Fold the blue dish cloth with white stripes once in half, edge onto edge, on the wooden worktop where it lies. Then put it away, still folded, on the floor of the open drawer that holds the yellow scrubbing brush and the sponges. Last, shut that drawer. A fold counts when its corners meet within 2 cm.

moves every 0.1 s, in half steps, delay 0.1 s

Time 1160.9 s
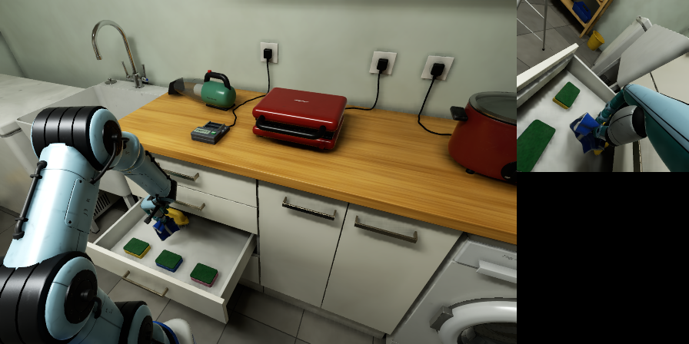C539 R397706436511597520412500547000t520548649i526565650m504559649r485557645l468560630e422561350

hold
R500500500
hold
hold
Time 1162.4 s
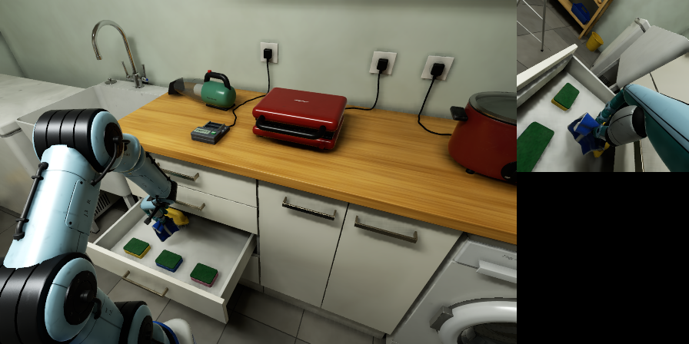C539 R396706436510597520412499547000t520548649i526565650m504559649r485557645l468560630e422561350

R477524513
R466536518
R466542518
R478546515
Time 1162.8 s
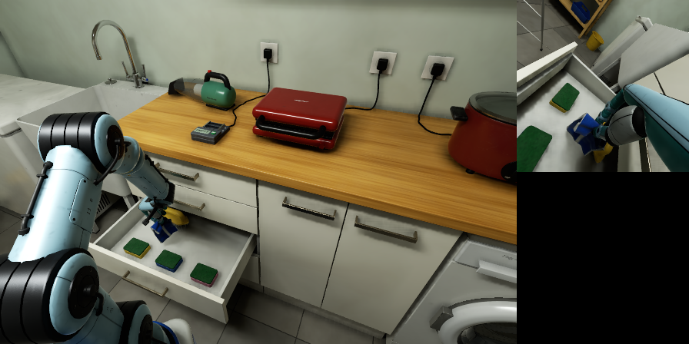C539 R391711439510598520412499547000t520548649i526565650m504559649r485557645l468560630e420566354

R500550504
R522548496
R542544487
R555536481
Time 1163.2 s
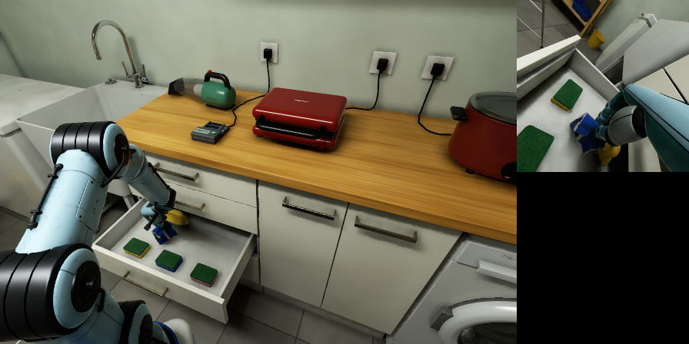C539 R394719439510598520412499547000t520548649i526565650m504559649r485557645l468560630e421572357

R561528475e529520486
R568524475e531518481
R567522473
R569522472e530518479
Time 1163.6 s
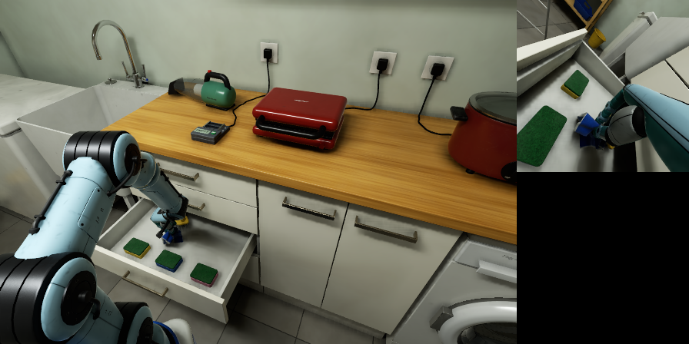C539 R405724434509597520412499547000t520548649i526565650m504559649r485557645l468560630e426576355

R569522472e530520479
R569522472
R569524474
R567524473
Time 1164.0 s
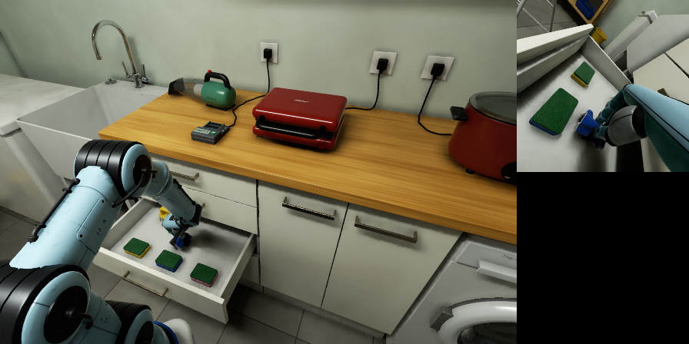C539 R416728430509597520412498547000t520548649i526565650m504559649r485557645l468560630e431579352

R568522475
R569520477497500499500
R570522476496500500500
R570522476494500501500
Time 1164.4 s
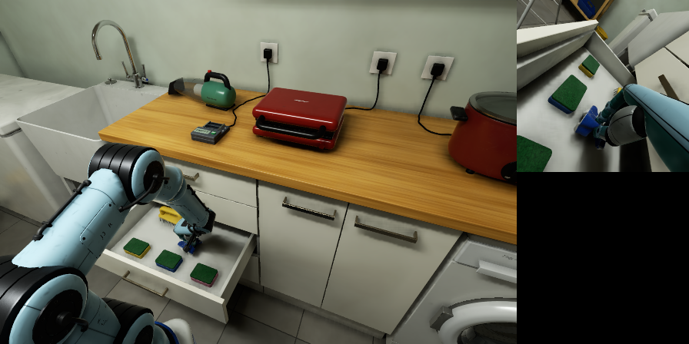C539 R428732425509598520412499547000t520548649i526565650m504559649r485557645l468560630e437581352

R570522476495500503500
R570518480493502503500
R568518481493500503500
R565516483490500502500
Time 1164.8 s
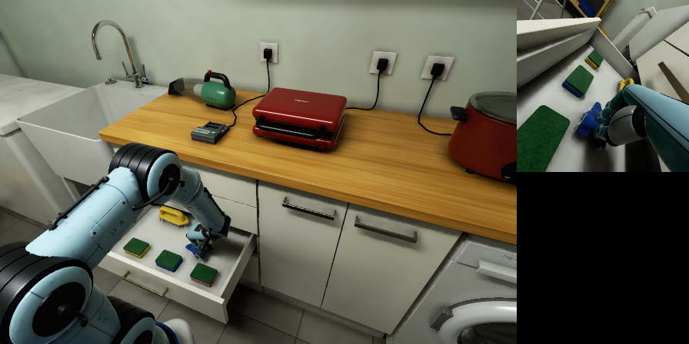C539 R440735422507598516412498548000t520548649i526565650m504559649r485557645l468560630e445583354

R560518483488500503500
R558516486486500504500e549506530
R555516485487500506500e550508532
R548518489487500506500e546514531
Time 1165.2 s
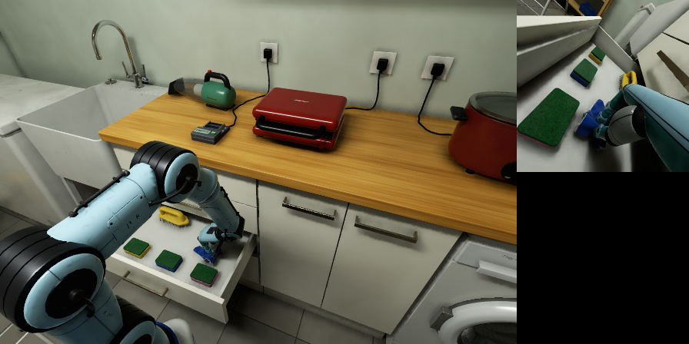C539 R450738418504599509412499547000t520548649i526565650m504559649r485557645l468560630e453584359

R538524491487500506500
R521530497489500505500
R504534500491500504500
R494532505493500503500
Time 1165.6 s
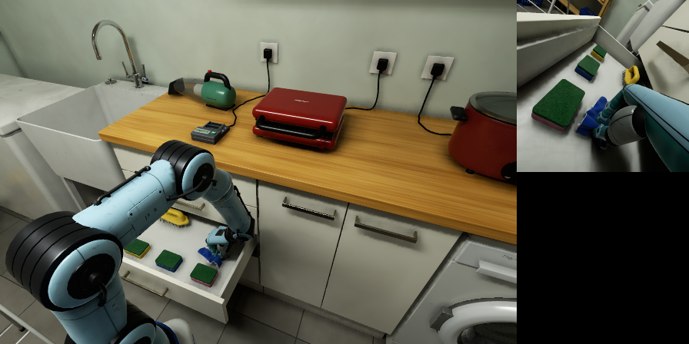C539 R455743417500600503412499547000t520548649i526565650m504559649r485557645l468560630e459588363

R490528507
R491518504
hold
hold
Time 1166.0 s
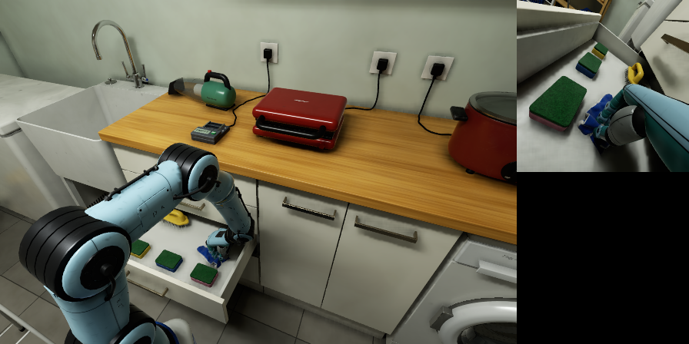C539 R453746418499600501412499547000t520548649i526565650m504559649r485557645l468560630e460591366

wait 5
R502504499498500501500t500518493i498488496m501495498r500501500l500501500
R505504497t499507496i499497498m500504499r499509501l499507501
R507504497t498488499i500515501m500516500r499523502l498518501
R506504495t498476500i500522499m500531502r500524501l499526500
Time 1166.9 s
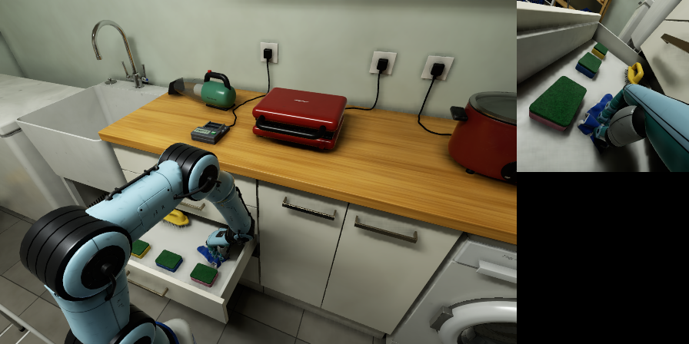C539 R454746418499600500412499547002t519547647i525568650m504565649r484568646l466568631e460591366

R506502495t499475501i499521499m501524500r501522499l500518499
R506502495i499518498m501514499r501511498l501509499
R506502495t500491500m500506499l501507499
R507502497i500501500m500502500
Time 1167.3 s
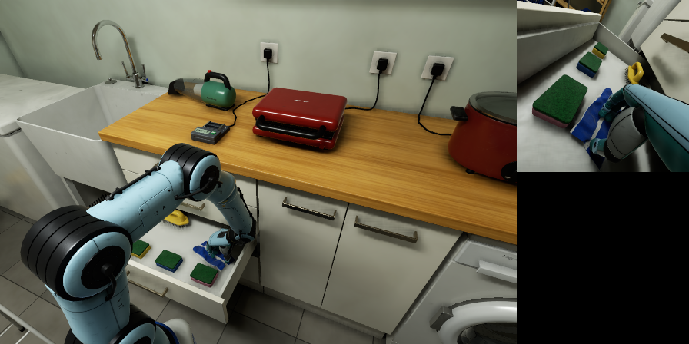C539 R455746417499600500412499547050t518523648i524592648m505590649r485589644l467588630e461591366

R507502497t500495499m500499500
R507502497i500497501
R507502497t500505500i500501500m500501500r500498500l500498500
R507502497t501512500i500499500m500499500
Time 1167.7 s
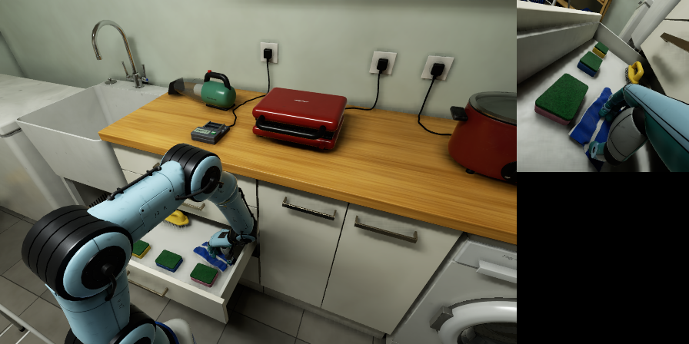C539 R456747417499600500412499547051t518521647i525590649m505589649r485588644l467591630e461592366

R505502497t501517498i500496499m500498499
R503502496t501515497i500494499m500497499r500499500l500499500
Rt500507499i500496500m500497500r500497500l500497500
Rt500499501
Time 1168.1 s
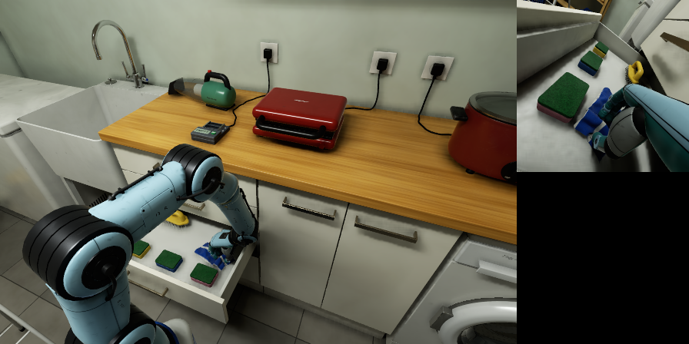C539 R457747416499600500412499547030t519538645i525585648m505587648r485586644l467588630e462592366

Rt500496502i500500501r500497500l500497500
R500500500t500496501m500499500r500497500l500497500
Rm500499500r500497500l500497500
Rt500497501
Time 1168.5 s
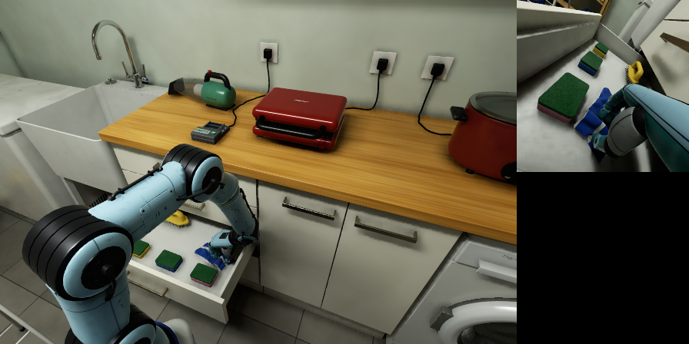C539 R457747416499600500412499547033t518534647i524585649m505585648r485581644l467584630e462592365

hold
Rt500498501
Rr500499500l500499500
R499490498500502500500m500499501
R499474498500504500500
R500454496500512500500
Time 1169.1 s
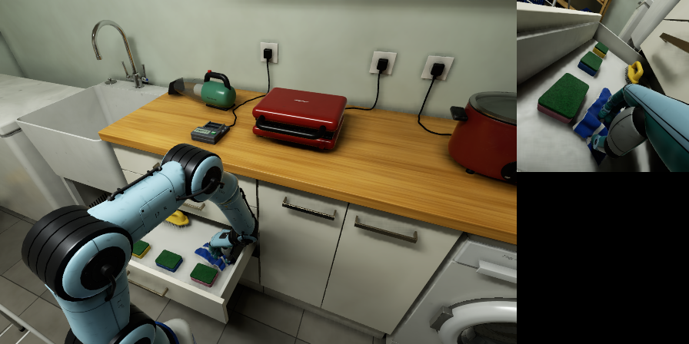C539 R457745416499600500412499548035t518532648i525585649m505584649r485580644l467583630e462590365

R501438493500522500500t500495500i500499500r500505500l500505500
R502436490500532500500t500491500i500503500m500504500r500509500l500508500
R502438490500538500500m500505500l500508500
R504444489500542500500
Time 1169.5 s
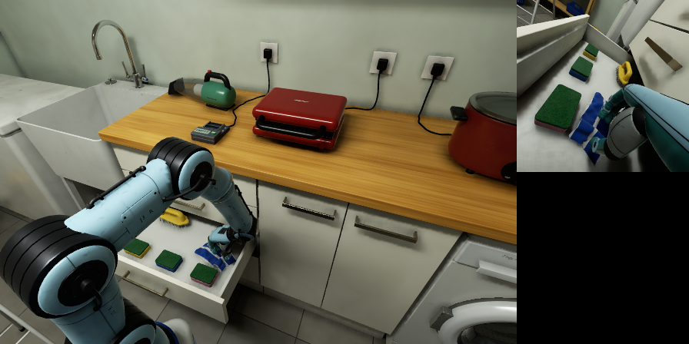C539 R457735415499600500421499562045t518524648i525587649m505587649r485588644l467590630e458581357

R503446488500544500500
R504446489500544500500
R504446489500544500500
R504446489500544500500
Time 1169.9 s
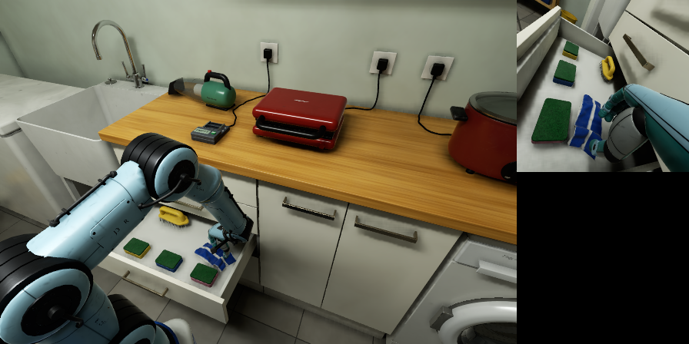C539 R458725413499600501440499580047t518523648i525588649m505589649r485589644l467592630e452573347

R503446488500544500500
R504448489499544498500
R502448490499542498500
R501460493500534500500e468468460
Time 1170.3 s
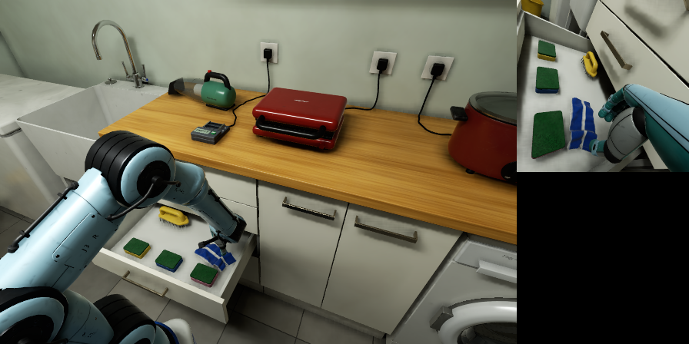C539 R459716411500600501464499593047t518523648i525588649m505589649r485589644l467592630e444566336

R500476496e483480479
hold
hold
hold
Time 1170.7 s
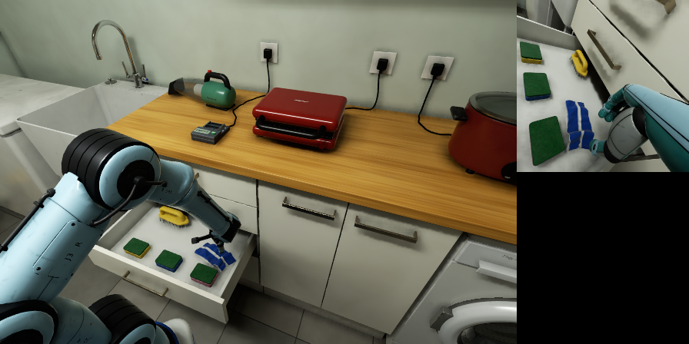C539 R459713410499600501472499596047t518523648i525588649m505589649r485589644l467592630e442564333

R514492493500498500500
R530484488500496500500
R539478484500494500500
R537480485
R526486490499496498500
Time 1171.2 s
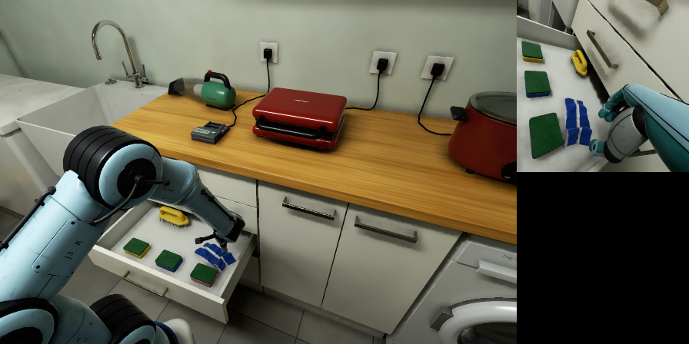C539 R463711408499600501469498595047t518523648i525588649m505589649r485589644l467592630e444561333

hold
hold
hold
hold
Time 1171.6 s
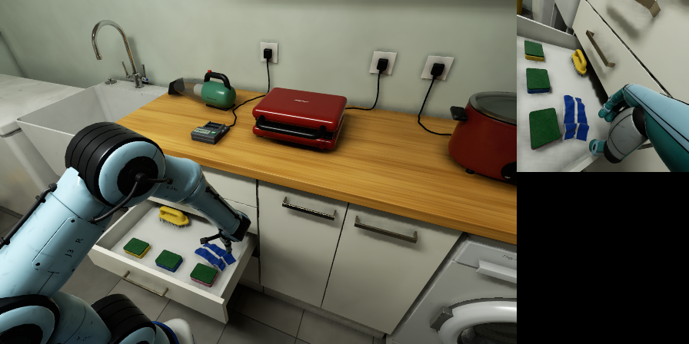C539 R466709407500600501468499595047t518523648i525588649m505589649r485589644l467592630e445561332

R477498502500516500500
R453496504500532500500
R435494507500542500500
R433492507500546500500
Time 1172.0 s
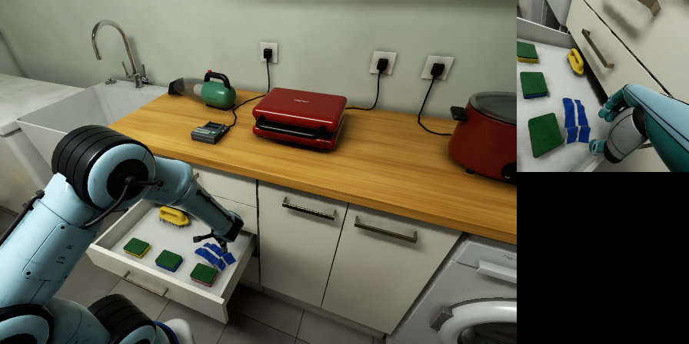C539 R460709408500600501482499598047t518523648i525588649m505589649r485589644l467592630e438561328

R430492506500546500500
R432492506500548500500
R435494504502544499500
R440494504502540499500
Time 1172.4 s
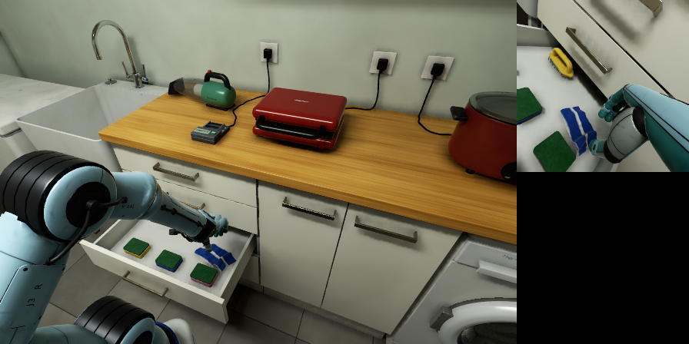C539 R448708409500600500510500599047t518523648i525588649m505589649r485589644l467592630e427566315

R448496502501532502500
R459496502501526502500e487532453
R470496503500518500500e494512478
R478496504502516499500e498504492
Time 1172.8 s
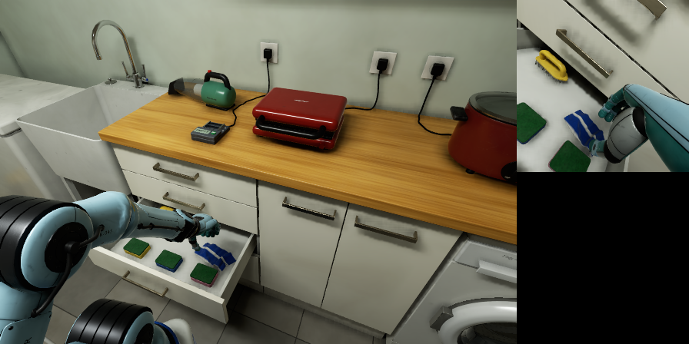C539 R441707410500600500527500596047t518523648i525588649m505589649r485589644l467592630e424572305

R478496506502514499500e498502496
R479498503500514500500
R478498504500516500500
R467498505500524500500e501494511
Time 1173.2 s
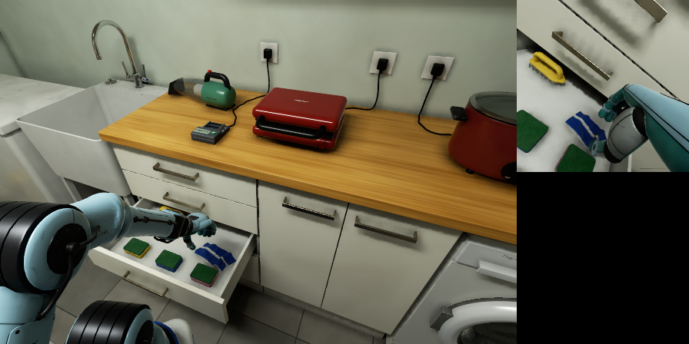C539 R437707410500600501536499593047t518523648i525588649m505589649r485589644l467592630e424572304

R450496506500534500500e499486525
R437496507500542500500e494476549
R434498509500546500500e486472569
R437508512500546500500e476472589
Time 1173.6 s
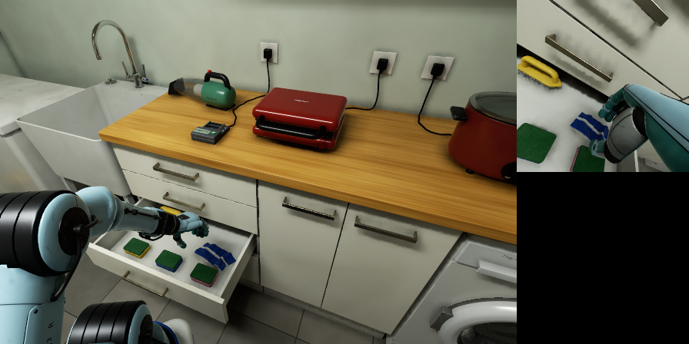C539 R428706412500600501556499583047t518523648i525588649m505589649r485589644l467592630e423569310

R441516515498546501500e466478602
R445526519498546501500e458494604
R447530523498548501500e454510595
R449534524500548500500
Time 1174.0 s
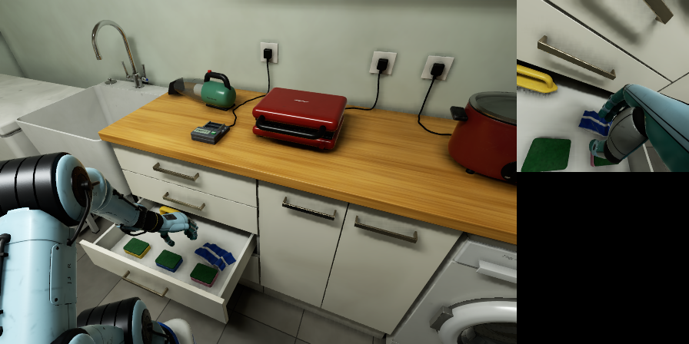C539 R418710415500600501577499564047t518523648i525588649m505589649r485589644l467592630e417567327

R449532524500548500500
R448534522500546500500
R448534522498546501500
R450534521498546501500
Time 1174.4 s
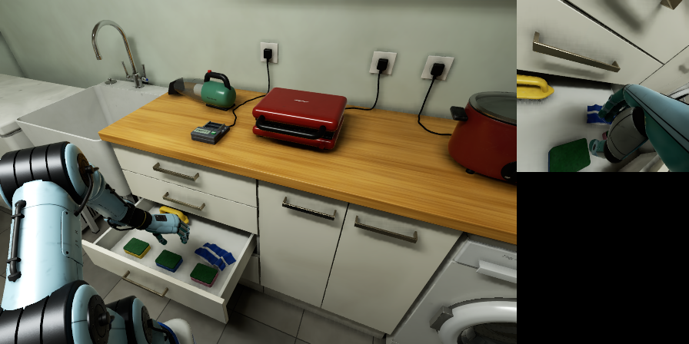C539 R409715419501600501592499540047t518523648i525588649m505589649r485589644l467592630e408573341

R451532523498546501500
R449532524500546500500e456544565
R451534523500548500500e457548563
R448534522500548500500
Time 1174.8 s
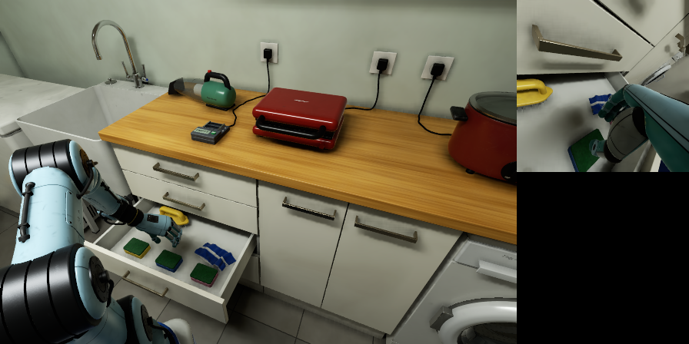C539 R401721422501600501599499512047t518523648i525588649m505589649r485589644l467592630e400580352

R451532523498546501500
R451532523498546501500
R455532521499544503500
R465524514501532502500
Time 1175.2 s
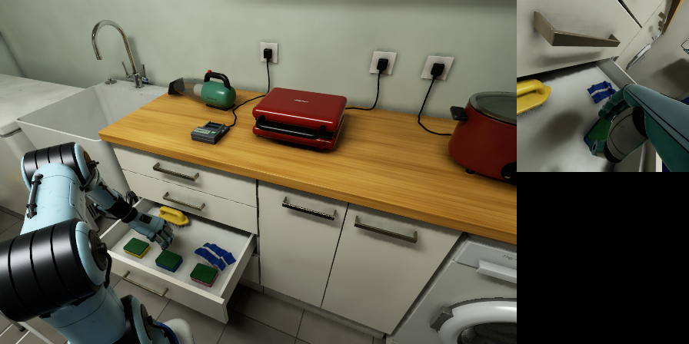C539 R392727426501600500599499484047t518523648i525588649m505589649r485589644l467592630e393588363

hold
hold
hold
R501498502498500501500
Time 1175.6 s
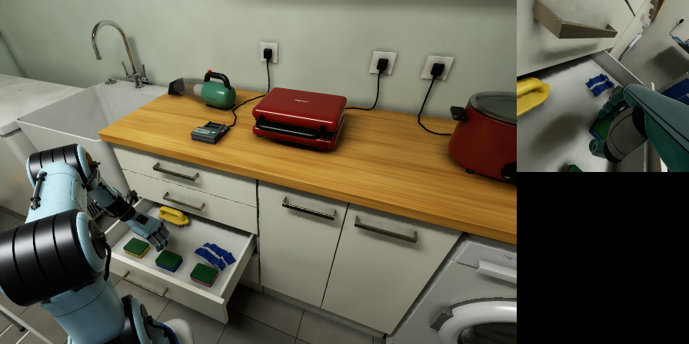C539 R390728427501600500597499477047t518523648i525588649m505589649r485589644l467592630e392590366

hold
hold
hold
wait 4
R520500491495500489500
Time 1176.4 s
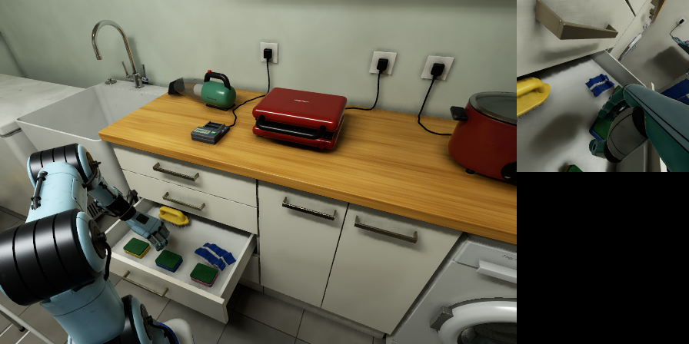C539 R390728427501600499597499477047t518523648i525588649m505589649r485589644l467592630e392590366

R539500479487498477500
R553502471481498469500
R557504466479498466500
R559504466478498464500e488538521
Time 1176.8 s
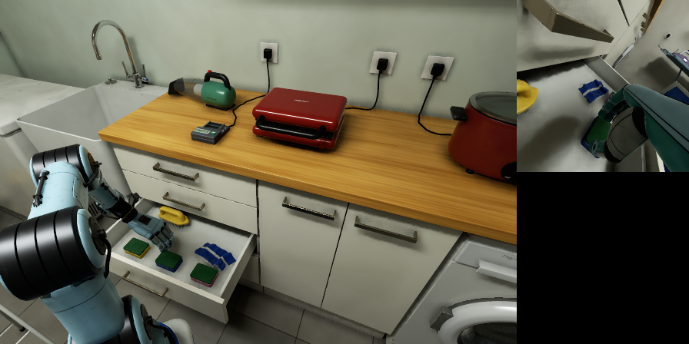C539 R398728423515598491596483479047t518523648i525588649m505589649r485589644l467592630e390593369

R561506465478498464500
R561506469478498464500
R562506471478500464500
R565508474478502464500
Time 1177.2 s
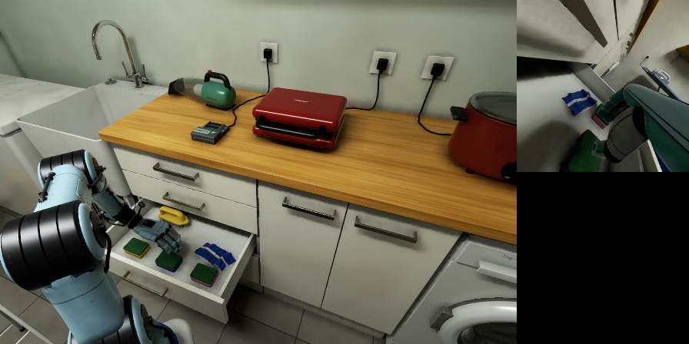C539 R409729417536591479590461483047t518523648i525588649m505589649r485589644l467592630e389600373

R568510475480502463500
R569510478480504463500
R569510478478504464500
R566510480479504466500
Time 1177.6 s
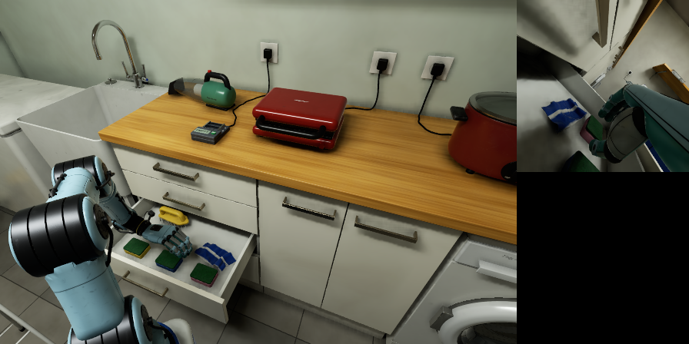C539 R422729412553578467580441487047t518523648i525588649m505589649r485589644l467592630e389609380

R559510481481502469500
R541506488487500477500
R521504492494500487500
R506500499
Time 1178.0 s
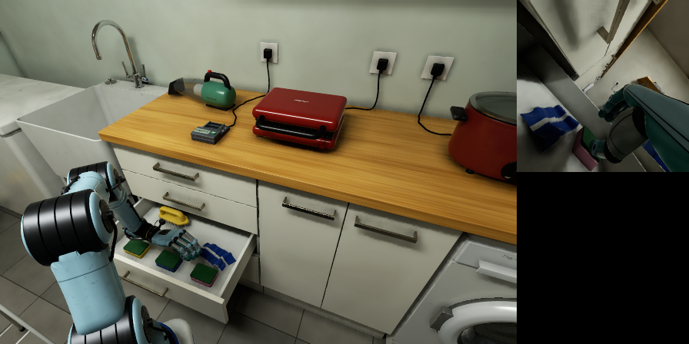C539 R430730409563567460570429493047t518523648i525588649m505589649r485589644l467592630e390616385

hold
hold
hold
R499490498503490512500t500502500i500499500m500499500r500498500l501497500
R498480496506480522500t500506499i500497499m500498499
